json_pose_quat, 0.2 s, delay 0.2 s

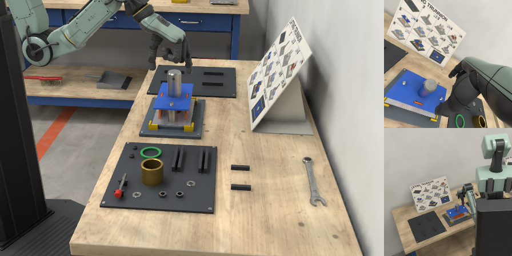R 547 173 1047, 1 1 -100, 95 32 1, 64, tips 19 -1 149, 19 112 151, 8 52 90, -13 48 80. Base. Camera 1238 -873 1512, -45 76 -47, 86 51 1
{"arm": {"position": [0.547, 0.173, 1.047], "rotation": [0.000, 0.583, 0.812, 0.008], "gripper": 0.064, "thumb": [0.019, -0.001, 0.149], "index": [0.019, 0.112, 0.151], "middle": [0.008, 0.052, 0.090], "ring": [-0.013, 0.048, 0.080]}, "base": [0.000, 0.000, 0.000]}

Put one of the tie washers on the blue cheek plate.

{"arm": {"position": [0.580, 0.079, 1.040], "rotation": [0.006, 0.699, 0.715, 0.008], "gripper": 0.044, "thumb": [0.020, 0.015, 0.141], "index": [0.019, 0.101, 0.148], "ring": [-0.014, 0.049, 0.079]}}
